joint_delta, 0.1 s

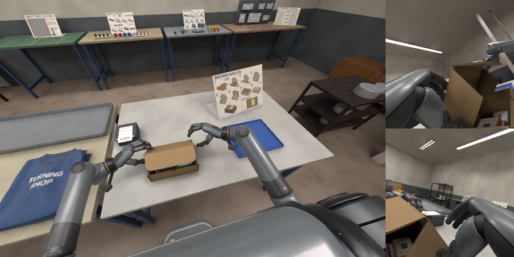R joints -8 25 -2 121 84 -57 -28, 486 -120 954, 10 70 -71, 70 46 55, 50, tips 17 13 123, 26 78 125, 6 81 125, -16 81 121. L joints -5 24 -1 104 111 -63 -67, 482 112 917, 17 -80 -57, -41 47 -78, 51, tips 19 -15 124, 27 -84 125, 6 -81 124, -16 -81 121. Torso joints 708. Base. Head -14 49. Camera 125 -19 1460, 64 -16 -75, -25 -97 0

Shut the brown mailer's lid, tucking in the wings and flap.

R548507440575229490777501t500500500i500502500m500500500r500500500 L498494502493505493478504t498506500i499502499m500500500r500500500 B500500500 E500500
